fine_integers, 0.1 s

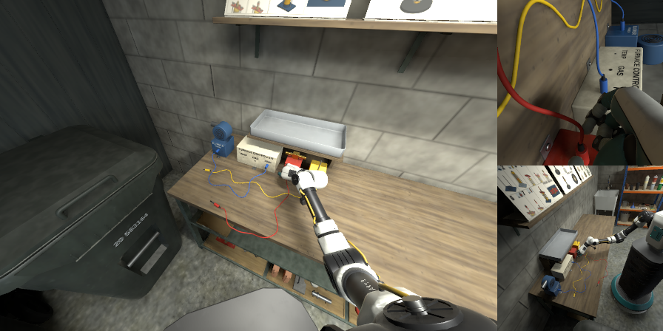R 618 -399 46, 58 -43 -69, 60 80 0, 14, tips 17 26 107, 17 68 108, 6 43 72, -10 41 64, -21 39 59. Base. Camera 96 -27 676, 70 -20 -68, -27 -96 1
61836,-39907,4598,7473,22339,-3180,1429,1714,2650,10710,1729,6820,10767,627,4337,7218,-979,4053,6365,-2145,3947,5871,0,0,0

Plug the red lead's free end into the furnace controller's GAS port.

61860,-39887,4609,7475,22343,-3170,1410,1655,2611,10616,1729,6720,10767,628,4370,7368,-979,4057,6490,-2116,3976,5876,0,0,0
